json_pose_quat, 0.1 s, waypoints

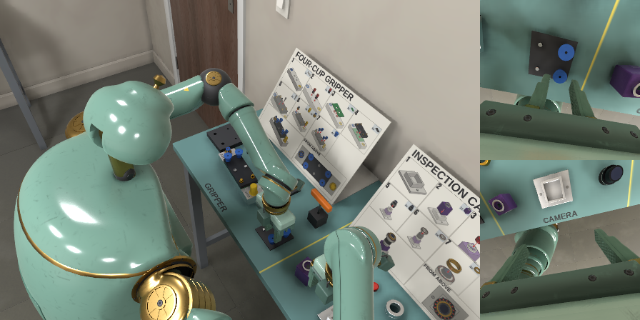R 375 -333 996, -1 0 -100, 0 -100 0, 110. L 425 -55 856, 1 0 -100, 0 -100 0, 33. Base. Camera 30 -563 1828, 34 59 -73, 87 -50 0
{"right": {"position": [0.375, -0.333, 0.996], "rotation": [0.001, -1.000, 0.000, 0.007], "gripper": 0.110}, "left": {"position": [0.425, -0.055, 0.856], "rotation": [0.001, -1.000, -0.002, -0.003], "gripper": 0.033}, "base": [0.000, 0.000, 0.000]}

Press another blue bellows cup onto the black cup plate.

{"right": {"position": [0.376, -0.332, 0.996], "rotation": [0.000, -1.000, 0.000, 0.000]}, "left": {"position": [0.426, -0.055, 0.836], "rotation": [-0.001, -1.000, -0.002, 0.000]}}
